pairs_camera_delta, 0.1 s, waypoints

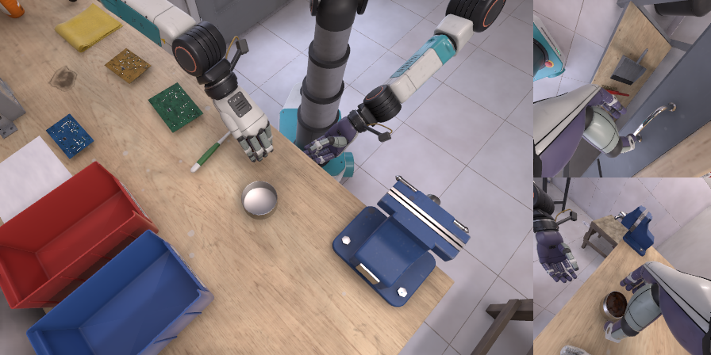R -26 -89 678, 5 41 91, 69 65 -32, 70, tips 15 5 122, 21 90 123, 4 90 123, -12 91 120, -28 90 104. L 122 -61 819, -92 34 -19, 1 -46 -89, 41, tips 15 -20 122, 21 -75 123, 4 -77 123, -12 -76 120, -27 -77 107. Camera 782, -5 -41 -91

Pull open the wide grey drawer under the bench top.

R: position x=+1 y=+5 z=+14 rotation rx=+0.1 ry=+0.8 rz=+0.4 grip=-7 thumb thumb_x=+0 thumb_y=+3 thumb_z=+0 index index_x=+0 index_y=-5 index_z=+0 middle middle_x=+0 middle_y=-5 middle_z=+0 ring ring_x=+0 ring_y=-4 ring_z=+0 little little_x=+0 little_y=-1 little_z=+1 | L: position x=-22 y=+17 z=-6 rotation rx=-0.1 ry=+0.2 rz=+0.2 grip=-4 thumb thumb_x=+0 thumb_y=-4 thumb_z=-1 index index_x=+0 index_y=+2 index_z=+0 middle middle_x=+0 middle_y=+0 middle_z=+0 ring ring_x=+0 ring_y=+1 ring_z=+0 little little_x=+0 little_y=+0 little_z=+0
